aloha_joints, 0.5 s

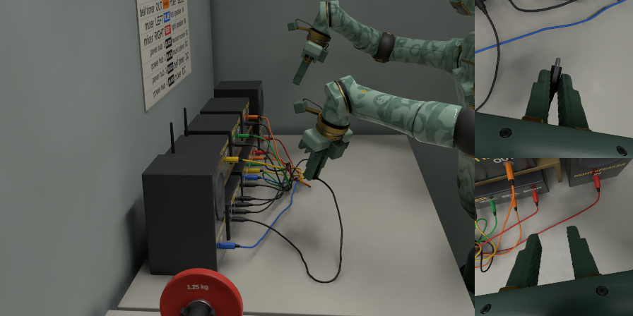R joints 102 39 -64 98 113 -123 91, 610 -201 255, 45 3 -89, 7 -100 0, 30. L joints 96 78 -78 115 115 -81 22, 513 331 143, 35 -28 -90, -62 -78 1, 11. Torso joints 230. Base. Camera 366 1735 622, 21 -93 -30, -98 -21 -4
[1.679, 1.354, -1.367, 2.008, 2.007, -1.422, 0.386, 0.10, 1.775, 0.674, -1.108, 1.708, 1.978, -2.147, 1.593, 0.27, 0.230, 0.000, 0.000, 0.000]

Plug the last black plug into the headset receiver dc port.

[1.773, 1.155, -1.396, 1.821, 1.801, -1.602, 1.113, 0.00, 1.775, 0.674, -1.108, 1.707, 1.977, -2.146, 1.591, 0.27, 0.230, 0.000, 0.000, 0.000]
